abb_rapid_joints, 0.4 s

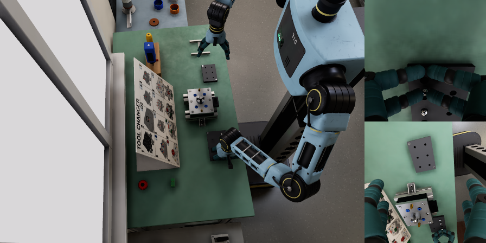R joints 10 74 -43 135 58 -72 -113, 301 -234 1030, 3 13 -99, -98 20 0, 112, tips 19 -66 131, 19 66 131, -19 66 131, -19 -66 131. L joints 12 46 -64 103 -148 67 57, 291 196 846, 0 0 -100, 100 0 0, 1, tips 19 9 108, 19 -8 107, -19 -10 108, -19 10 108. Torso joints 918. Base. Camera 482 577 2106, -1 -41 -91, -100 8 -2
T_ROB_R: MoveAbsJ [9.8,74.3,-42.9,135.4,58.3,-72.5,-113.3], vmax, fine, tool0;
T_ROB_R: g_MoveTo 111.7;
T_ROB_R: Set_thumb [18.7,-66.1,131.3];
T_ROB_R: Set_index [18.6,66.0,131.3];
T_ROB_R: Set_middle [-18.6,66.2,130.9];
T_ROB_R: Set_ring [-18.6,-66.0,131.5];
T_ROB_L: MoveAbsJ [12.1,45.8,-64.4,102.6,-147.9,67.4,56.6], vmax, fine, tool0;
T_ROB_L: g_MoveTo 1.0;
T_ROB_L: Set_thumb [18.6,9.2,107.7];
T_ROB_L: Set_index [18.6,-7.9,107.3];
T_ROB_L: Set_middle [-18.6,-10.0,108.2];
T_ROB_L: Set_ring [-18.6,9.5,108.0];
Set_torso [918.2];
Set_base [0.0,0.0,0.0];

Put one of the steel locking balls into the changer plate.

T_ROB_R: Set_thumb [18.7,-66.5,131.3];
T_ROB_R: Set_index [18.6,66.3,131.2];
T_ROB_R: Set_middle [-18.6,65.7,131.4];
T_ROB_R: Set_ring [-18.6,-66.3,131.4];
T_ROB_L: MoveAbsJ [12.1,45.6,-64.5,102.4,-148.0,67.5,56.6], vmax, fine, tool0;
T_ROB_L: g_MoveTo 13.4;
T_ROB_L: Set_thumb [18.6,15.0,109.5];
T_ROB_L: Set_index [18.6,-14.4,109.5];
T_ROB_L: Set_middle [-18.6,-14.9,109.6];
T_ROB_L: Set_ring [-18.6,15.4,109.5];
Set_base [0.0,-0.1,0.0];
